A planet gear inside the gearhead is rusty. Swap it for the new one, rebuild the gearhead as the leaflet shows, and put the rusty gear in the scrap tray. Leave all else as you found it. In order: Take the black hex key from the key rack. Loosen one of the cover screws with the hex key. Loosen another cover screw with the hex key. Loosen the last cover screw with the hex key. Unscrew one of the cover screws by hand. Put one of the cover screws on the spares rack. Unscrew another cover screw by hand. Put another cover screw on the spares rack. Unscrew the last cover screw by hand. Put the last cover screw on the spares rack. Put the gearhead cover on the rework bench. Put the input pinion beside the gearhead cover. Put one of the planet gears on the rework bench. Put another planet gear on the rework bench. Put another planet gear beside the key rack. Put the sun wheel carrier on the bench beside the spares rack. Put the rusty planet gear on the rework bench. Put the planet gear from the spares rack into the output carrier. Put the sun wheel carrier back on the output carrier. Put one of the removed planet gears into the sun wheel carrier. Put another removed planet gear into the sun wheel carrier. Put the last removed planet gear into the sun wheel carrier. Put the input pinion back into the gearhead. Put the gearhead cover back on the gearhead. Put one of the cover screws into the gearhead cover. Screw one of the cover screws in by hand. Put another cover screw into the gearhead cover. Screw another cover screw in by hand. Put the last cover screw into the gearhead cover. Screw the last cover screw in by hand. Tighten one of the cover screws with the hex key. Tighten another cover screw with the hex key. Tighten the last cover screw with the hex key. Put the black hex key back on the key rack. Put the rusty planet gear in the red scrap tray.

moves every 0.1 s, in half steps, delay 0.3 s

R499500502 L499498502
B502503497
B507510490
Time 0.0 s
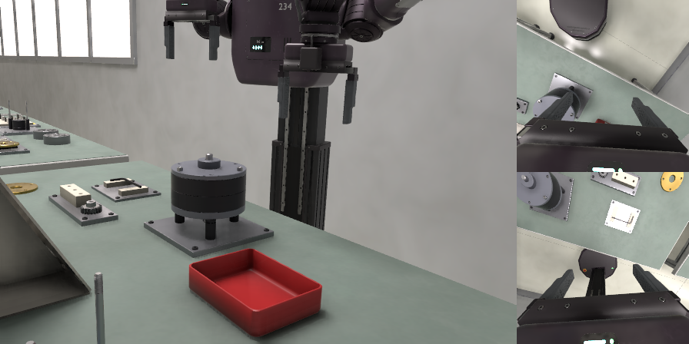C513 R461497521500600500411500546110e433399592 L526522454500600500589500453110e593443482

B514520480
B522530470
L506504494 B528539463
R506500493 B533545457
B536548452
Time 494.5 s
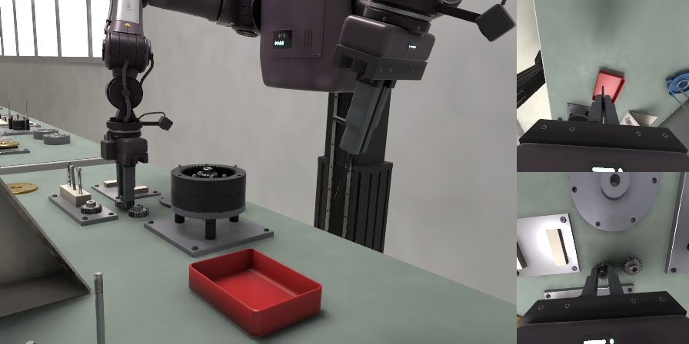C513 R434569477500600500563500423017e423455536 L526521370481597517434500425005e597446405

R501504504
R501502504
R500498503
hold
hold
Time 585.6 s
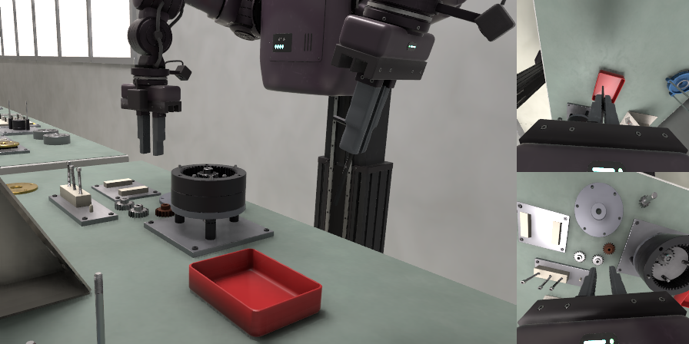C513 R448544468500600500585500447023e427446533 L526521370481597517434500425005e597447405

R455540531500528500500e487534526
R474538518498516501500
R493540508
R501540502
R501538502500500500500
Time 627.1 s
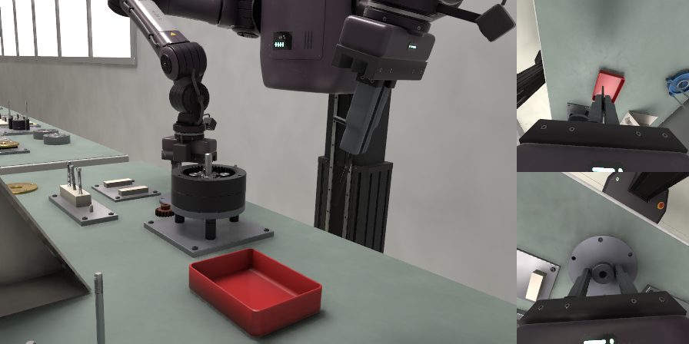C513 R465571493501600500595499467047e423459537 L526521370481597517434500425005e597446405

R500498503500500500490
R500498503500500500490
R500498503500500500490
hold
hold
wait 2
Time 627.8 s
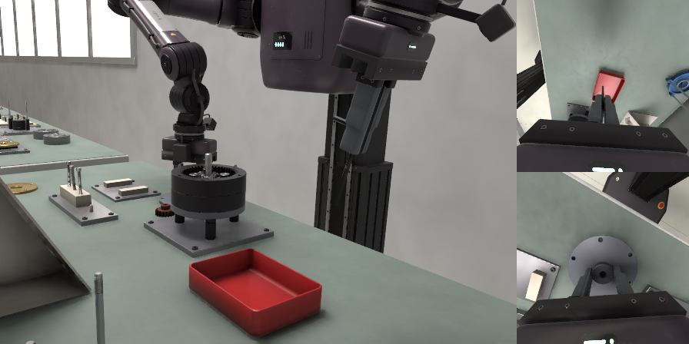C513 R465571493500600500595500467038e423459537 L526521370481597517434500425005e597446405

R501492502
R501486502
R501478502
R501470504
R501452502500496500500
R502434496498492501500
R502426496500490500500
R502422496500490500500
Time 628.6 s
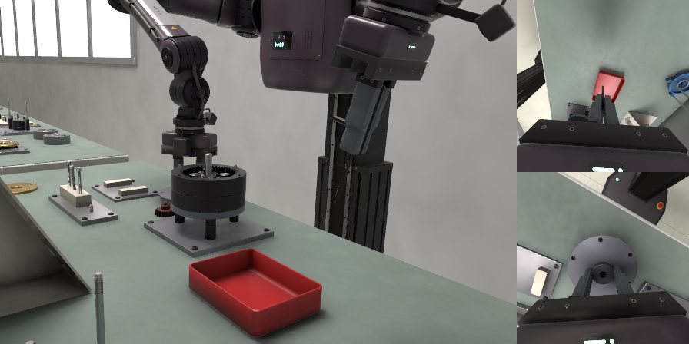C513 R465567493500600500595500467038e423457538 L526521370481597517434500425005e597446405

R502422493500488500500
R506424488500486500500
R511430476500486500500e517458492
R516436462500484500500
R518444452500482500500
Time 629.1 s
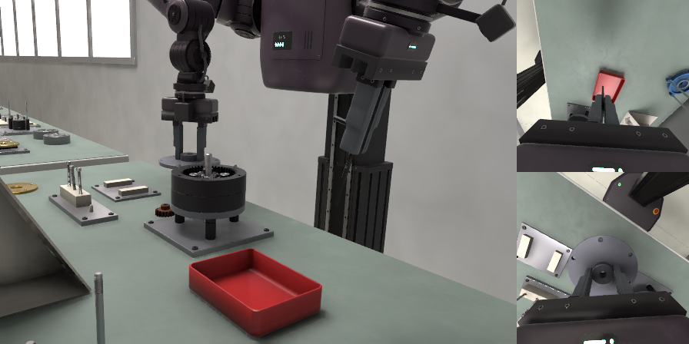C513 R465550491500600500597500475038e424445543 L526521370481597517434500425005e597446405

R520450448500482500500
R520468445498484501500
R521486443497486500500
R518496439499488498500e526494443
R517496438500488500500
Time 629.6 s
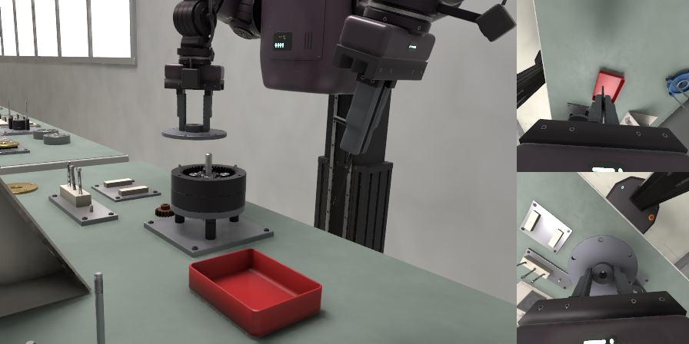C513 R469533481500600500600500490038e430436537 L526521370481597517434500425005e597446405

R518494439498486501500
R519494441497486500500
R519494441499488498500
R519494441500488500500
R517496445498488501500
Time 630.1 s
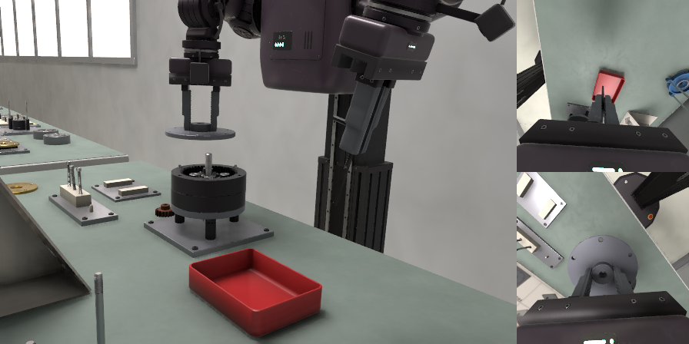C513 R474530462500600500600500505038e437434521 L526521370481597517434500425005e597446405

R514500453498490501500
R508508475
R502514496
R498514504
R499508506
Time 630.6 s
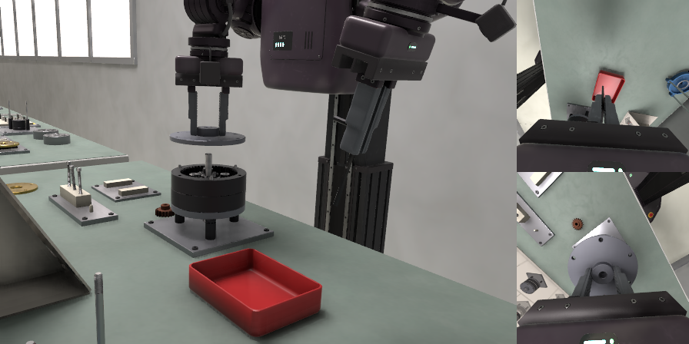C513 R479530446500600500599500516038e446435509 L526521370481597517434500425005e597446405

R501502504500498500500
hold
hold
hold
hold
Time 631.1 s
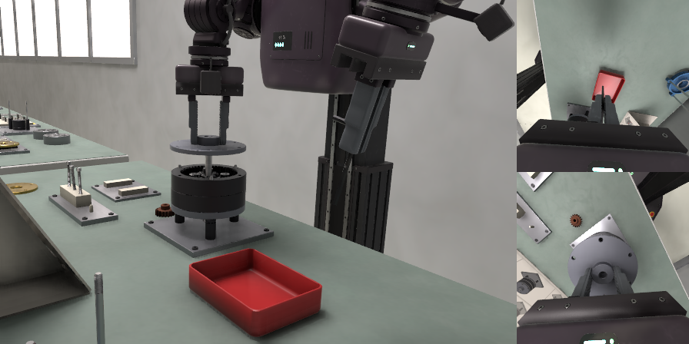C513 R480533445500600500599500517038e447437508 L526521370481597517434500425005e597446405

R499500506
R501502507500498500500
R502504506
R501504504
R501504504
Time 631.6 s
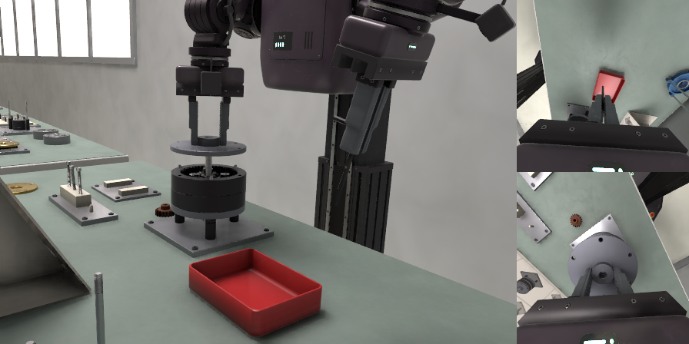C513 R480534445500600500598500518038e447437508 L526521370481597517434500425005e597446405

R501504504
R500506503
R500506503
R502504503
R502504503
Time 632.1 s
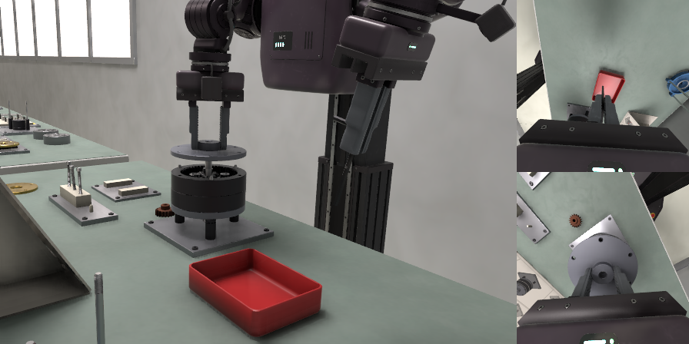C513 R480536446500600500598500518038e447438507 L526521370481597517434500425005e597446405

R500506503
R500506503
R500506503
R500504503
R500504503
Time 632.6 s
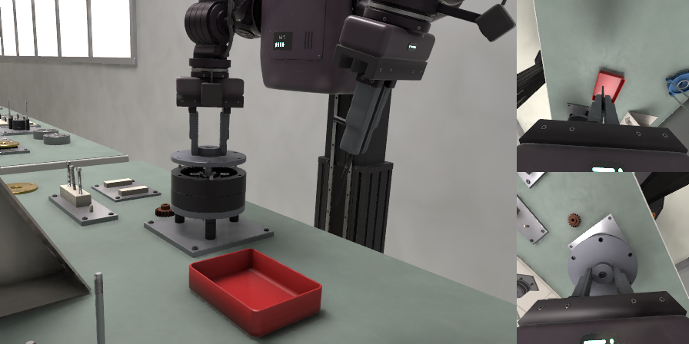C513 R480538445500600500598500518038e446439506 L526521370481597517434500425005e597446405

R501506504
R502506503
R501504502
hold
R500498503
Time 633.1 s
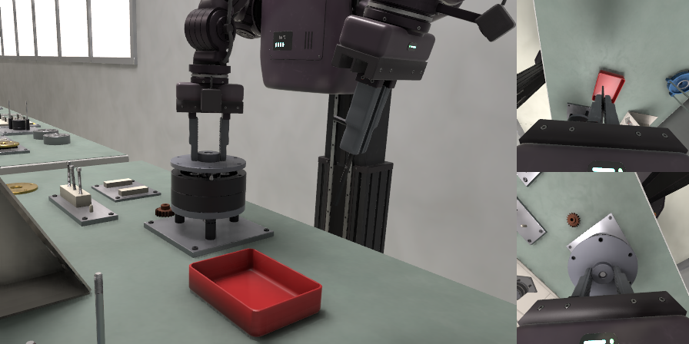C513 R480540445500600500598500518038e446440506 L526521370481597517434500425005e597446405

hold
hold
R501496504497498500500
hold
R501498504500498500500
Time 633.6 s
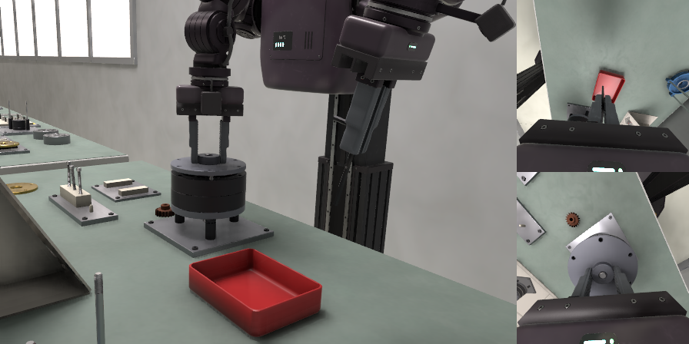C513 R480541445500600500598500518038e446441505 L526521370481597517434500425005e597446405

R502500503
R502502503
hold
R501500504
hold
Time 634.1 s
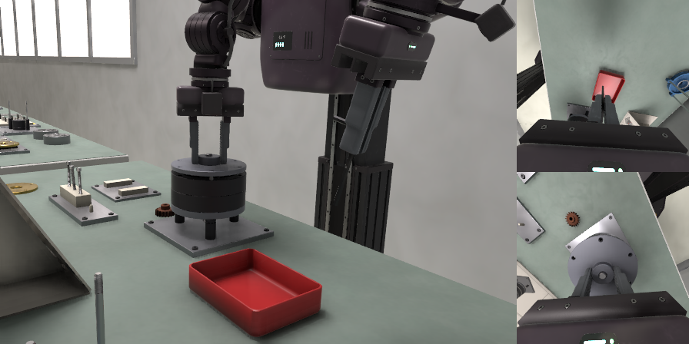C513 R480542445500600500598500520038e446441506 L526521370481597517434500425005e597446405

R500500503
R500500503
R500500503
R501500504
R501500504
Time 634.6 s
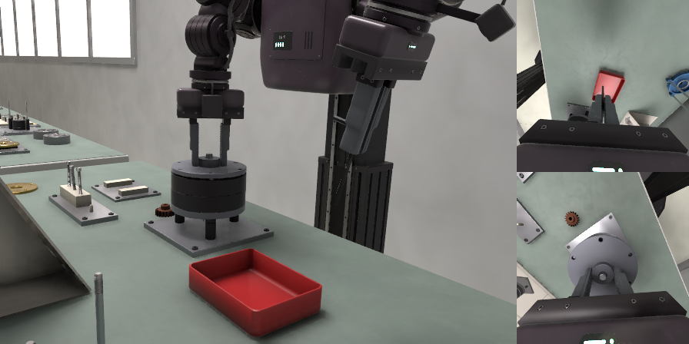C513 R480543445500600500598500520038e446442505 L526521370481597517434500425005e597446405

R500500503
R500500503
R501502504
hold
R500496503
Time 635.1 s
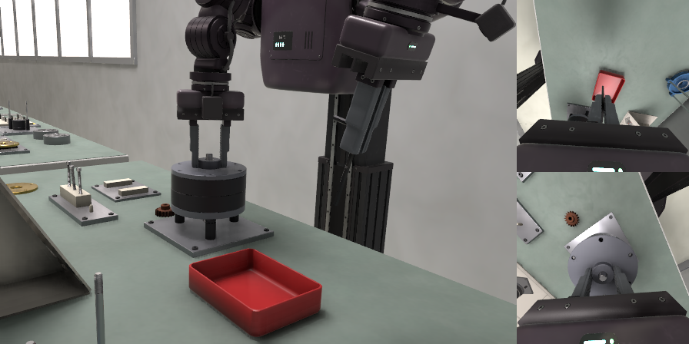C513 R480543445500600500598500520038e446442505 L526521370480597517434500425005e597446405

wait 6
R501500504500500500514
R501500504500500500509
hold
hold
hold
